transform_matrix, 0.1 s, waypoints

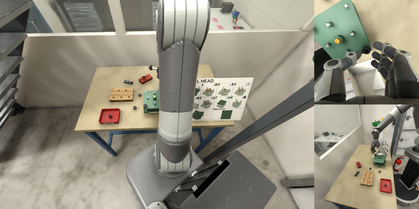R 457 -276 151, 0 0 -100, 50 -86 0, 29, tips 0 -27 175, 30 26 178, 0 25 178, -30 25 178. Base. Head -36 55. Camera -2 114 795, 46 -34 -82, -59 -81 0
matrix: 0.863 0.504 0.001 0.457 0.504 -0.863 0.003 -0.276 0.003 -0.002 -1.000 0.151; gripper: 0.029; thumb: 0.000 -0.027 0.175; index: 0.030 0.026 0.178; middle: 0.000 0.025 0.178; ring: -0.030 0.025 0.178
base: 0.000 0.000 0.000
head: -0.629 0.960

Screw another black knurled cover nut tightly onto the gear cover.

matrix: 0.865 0.502 0.000 0.457 0.502 -0.865 0.006 -0.277 0.003 -0.005 -1.000 0.151; gripper: 0.031; thumb: 0.000 -0.028 0.176; ring: -0.030 0.026 0.178
head: -0.624 0.960
